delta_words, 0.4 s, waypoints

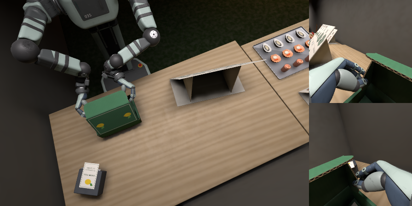R -378 795 249, 62 45 -64, -69 -7 -72, 0, tips 14 35 105, 21 49 107, 4 44 104, -10 46 101. L -185 793 325, -3 44 -90, -100 7 6, 1, tips 12 -33 104, 19 -50 106, 3 -44 104, -11 -41 102. Base. Camera 1732, -6 93 36, 100 6 0

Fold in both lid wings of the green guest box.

R right 3 down 6 away 4 tipnear 1 ccw 1t499515494i495480492m500497499r500500500 L left 4 down 8 away 2 tipnear 1 cw 1 close 1t499488495i498512496m501502499r500501500 B500500500
